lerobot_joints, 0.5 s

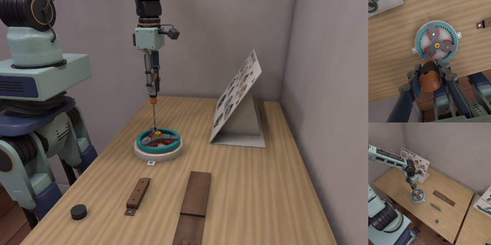R joints -82 47 -79 135 62 54 143, 347 96 214, 0 0 -100, -5 -100 0, 31. Torso joints 449. Base. Camera 600 -701 466, -17 89 -42, 98 19 -1
{"j1.pos": -81.7, "j2.pos": 46.6, "j3.pos": -78.6, "j4.pos": 135.1, "j5.pos": 61.8, "j6.pos": 53.9, "j7.pos": 143.3, "grip.pos": 23, "t1.pos": 449.2, "forward.pos": 0.0, "left.pos": 0.0, "turn_left.pos": 0.0}

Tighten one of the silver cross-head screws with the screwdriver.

{"j1.pos": -82.2, "j2.pos": 45.9, "j3.pos": -79.3, "j4.pos": 134.7, "j5.pos": 60.2, "j6.pos": 54.4, "j7.pos": 142.5, "grip.pos": 15, "t1.pos": 449.1, "forward.pos": -0.1, "left.pos": 0.1, "turn_left.pos": 0.0}
